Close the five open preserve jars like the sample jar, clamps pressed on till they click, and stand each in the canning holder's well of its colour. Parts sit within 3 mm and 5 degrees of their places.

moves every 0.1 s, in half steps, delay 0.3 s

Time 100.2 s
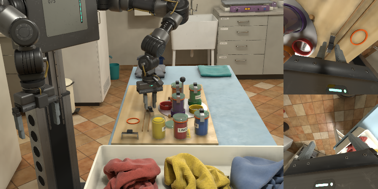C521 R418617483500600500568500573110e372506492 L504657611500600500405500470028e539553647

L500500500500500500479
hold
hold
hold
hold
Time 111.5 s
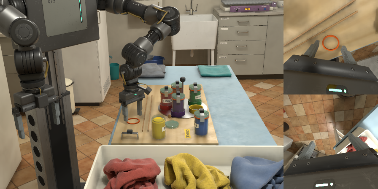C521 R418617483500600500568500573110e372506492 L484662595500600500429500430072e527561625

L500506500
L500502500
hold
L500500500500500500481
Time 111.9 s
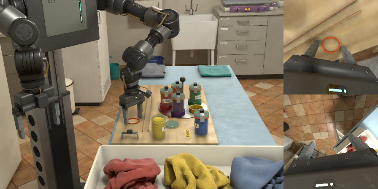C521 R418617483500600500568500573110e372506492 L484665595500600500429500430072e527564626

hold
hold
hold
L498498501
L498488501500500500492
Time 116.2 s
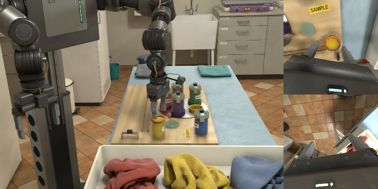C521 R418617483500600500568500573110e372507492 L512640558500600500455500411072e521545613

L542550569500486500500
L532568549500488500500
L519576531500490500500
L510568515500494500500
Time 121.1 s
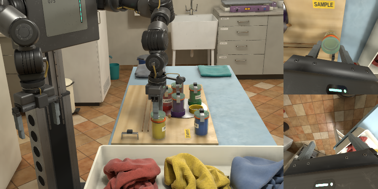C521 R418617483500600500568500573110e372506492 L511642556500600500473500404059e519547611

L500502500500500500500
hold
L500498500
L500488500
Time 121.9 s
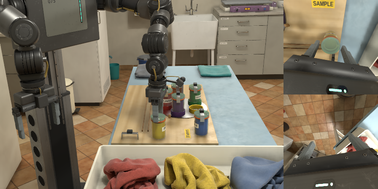C521 R418617483500600500568500573110e372506492 L511643556500600500473500404072e518548611

L411506492500488500460e471492470
L398526492500484500460e461506464
L401540492500484500460
L421550494500486500500
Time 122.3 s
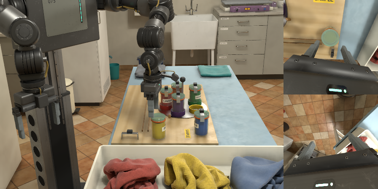C521 R418617483500600500568500573110e372506492 L505638556500600500476500403072e518545610

L448554496500490500471
L473546498500494500500
L490532500
L498514501
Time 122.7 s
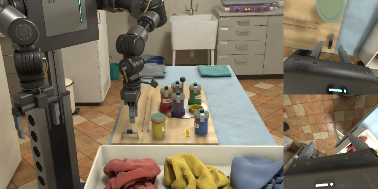C521 R418617483500600500568500573110e372506492 L485645554500600500487500401043e510550603

hold
hold
hold
L500500500
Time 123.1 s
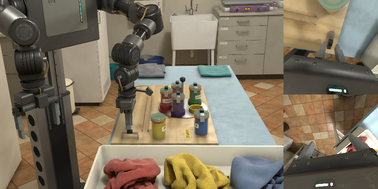C521 R418617483500600500568500573110e372506492 L482652554500600500489500401028e506555602

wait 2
L501508502
L502516503
L502524503
L501524502
L500520500
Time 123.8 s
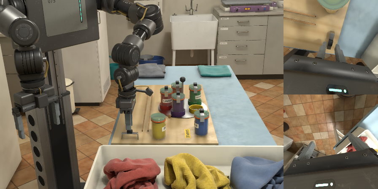C521 R418617483500600500568500573110e372506492 L482653554500600500489500401028e506555602

L500514500
hold
hold
hold
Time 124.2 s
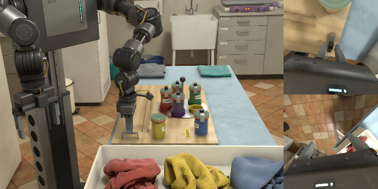C521 R418617483500600500568500573110e372506492 L482657554500600500489500401028e506559602

L500500500500498500479
hold
hold
hold
hold
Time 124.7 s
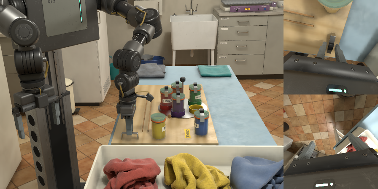C521 R418617483500600500568500573110e372506492 L482658554500600500490500401028e505559602

hold
L501492502500502500500
L501482502500504500500
L501462502500512500500
L504440502500522500500
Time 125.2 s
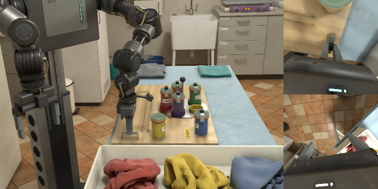C521 R418617483500600500568500573110e372506492 L482658554500600500490500401015e505559602

L512420503500532500500
L524412504501538502500
L539418504501538502500
L558426505500540500500
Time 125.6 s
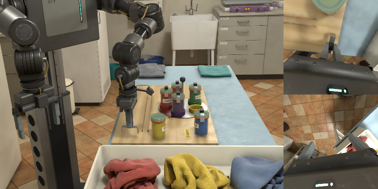C521 R418617483500600500568500573110e372506492 L483649554500600500479500402015e507554602

L573442505500540500500
L585460507500540500500e530450527
L586480508500536500500
L577494507500532500500
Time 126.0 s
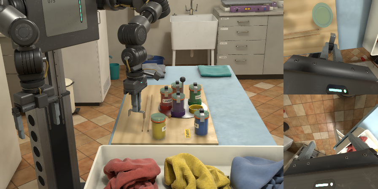C521 R418617483500600500568500573110e372506492 L492633555500600500453500412015e513540605

L558508505500526500500
L532516502500518500500
L513516500500510500500
L503508500
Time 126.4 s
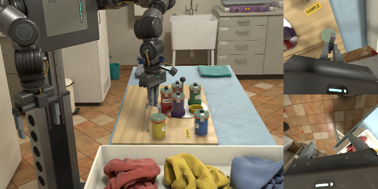C521 R418617483500600500568500573110e372506492 L508630557500600500433500426015e518533610

hold
hold
hold
L500506500
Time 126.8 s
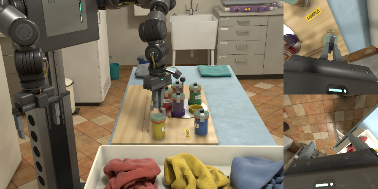C521 R418617483500600500568500573110e372506492 L511632557500600500428500430015e519535611

L500514497
L500522497
L500526500
L500528500
L500528500
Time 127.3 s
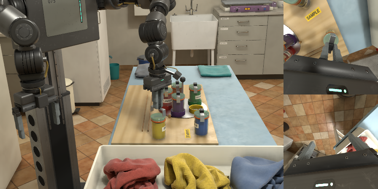C521 R418617483500600500568500573110e372506492 L511633556500600500429500430015e519536611

L498524501
L500520500
L500514500
L500512500
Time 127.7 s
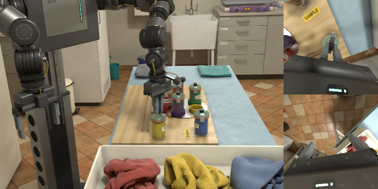C521 R418617483500600500568500573110e372506492 L511639556500600500429500430015e518540610

L498512501
hold
hold
L498500501
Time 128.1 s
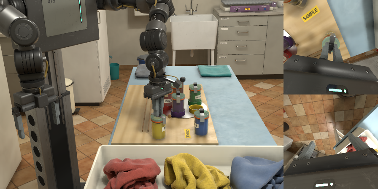C521 R418617483500600500568500573110e372506492 L511641556500600499429500430015e518541610

L501486502502502499500
L511458507502508499500
L524432514500514500500
L548424531498522501500
L569430545500526500500
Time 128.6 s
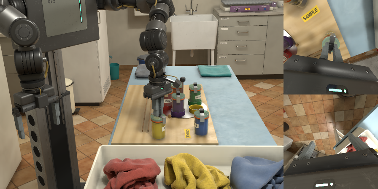C521 R418617483500600500568500573110e372507492 L511641556500600500428500430015e518541610

L585438555500528500500
L587446558500528500500
L587452567500528500500e537448568
L582456573500528500500
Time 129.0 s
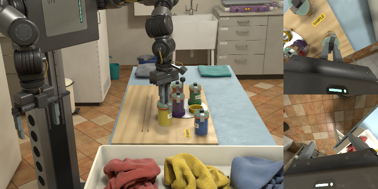C521 R418617483500600500568500573110e372506492 L520627562500600500419500441015e524530617

L573458582500530500500
L568464589500528500500e536480584
L561474595502528499500e536488589
L557484603502528499500
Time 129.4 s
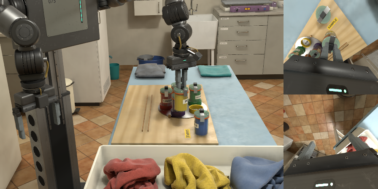C521 R418617483500600500568500573110e372506492 L537618575500600500409500458015e531520630

L547500603500530500500e531506596
L538520602500528500500
L527544588500526500500e523538577
L521562568501526502500e518552555
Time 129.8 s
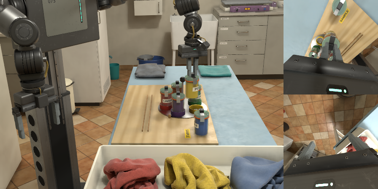C521 R418617483500600500568500573110e372506492 L550612593500600500403500477015e538516648

L511570542501522502500
L506568523500518500500
L502550509500512500500
L500530503500508500500
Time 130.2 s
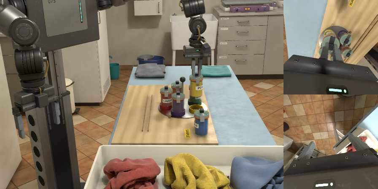C521 R418617483500600500568500573110e372506492 L557620611500600500400500496015e543523664

L497510500
hold
hold
L500498500
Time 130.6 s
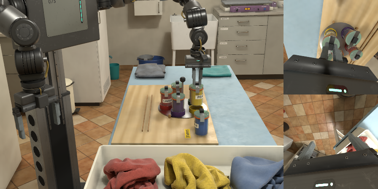C521 R418617483500600500568500573110e371506492 L558632614499600500400499506015e544530665

hold
L500500500
L500506500
L500514500
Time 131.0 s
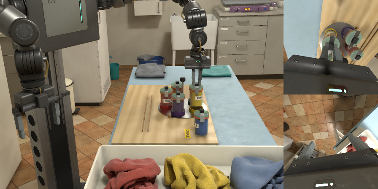C521 R418617483500600500568500573110e372506492 L558632614500600500400500507015e544531665

L498522501
L498524501
L498524501500502500500
L500518500
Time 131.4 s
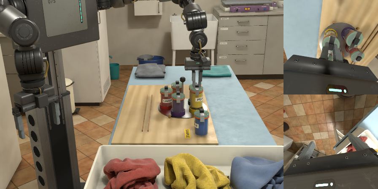C521 R418617483500600500568500573110e372506492 L558635614500600500400500507015e544532665

L500512500
L498508501500500500514
hold
hold
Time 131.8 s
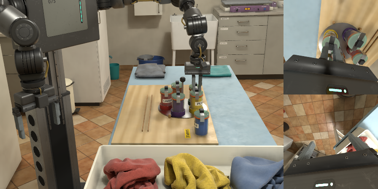C521 R418617483500600500568500573110e372506492 L558639614500600500400500508015e544535664

hold
L500494500500500500540
L500484500500500500540
L498464501500500500540
